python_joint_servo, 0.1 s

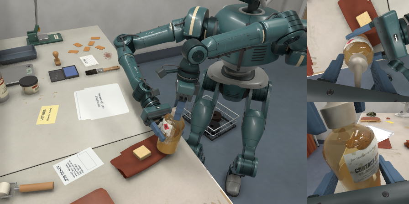R joints 57 65 -75 107 -44 12 -78, 532 -164 860, 59 76 -27, 81 -55 20, 72. L joints 122 -19 -125 51 -41 68 163, 514 -154 954, 16 -13 -98, -95 -29 -12, 55. Torso joints 280. Camera 1182 9 1508, -75 -28 -60, -35 94 1
right.servo_j([0.989, 1.138, -1.307, 1.865, -0.771, 0.203, -1.364])
right.gripper.move(0.072)
left.servo_j([2.126, -0.337, -2.185, 0.894, -0.714, 1.186, 2.843])
left.gripper.move(0.055)
torso.move(0.280)

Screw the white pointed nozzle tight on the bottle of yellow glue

right.servo_j([0.989, 1.139, -1.306, 1.866, -0.770, 0.203, -1.365])
right.gripper.move(0.060)
left.servo_j([2.127, -0.337, -2.185, 0.895, -0.713, 1.187, 2.843])
